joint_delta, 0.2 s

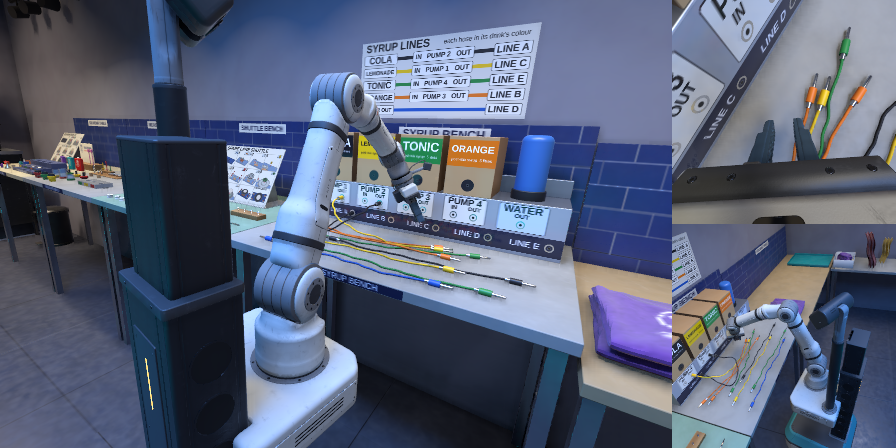R joints -12 18 98 -31 52 75, 633 28 93, 33 -35 -88, -73 -68 0, 23. Torso joints 331. Base. Camera -331 -458 348, 72 64 -27, 67 -74 4

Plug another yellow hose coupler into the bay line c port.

R523508509477520583500 B500500500
